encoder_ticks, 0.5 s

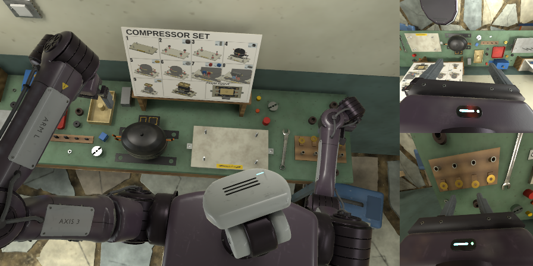R joints 16 8 2 80 49 -100 -53, 502 -349 95, 0 0 -100, 0 100 0, 50. L joints 15 143 2 114 -83 54 110, 336 399 545, 2 1 -100, 3 100 1, 110. Torso joints 900. Base. Camera 18 78 1339, 32 4 -95, 12 -99 0
2230,2143,2073,2956,2609,914,1441,50,2222,3674,2068,3345,1105,2660,3294,110,900,0,0,2048

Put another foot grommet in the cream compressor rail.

2230,2144,2072,2957,2609,913,1442,50,2206,3542,2079,3316,1113,2456,3188,110,900,0,0,2048
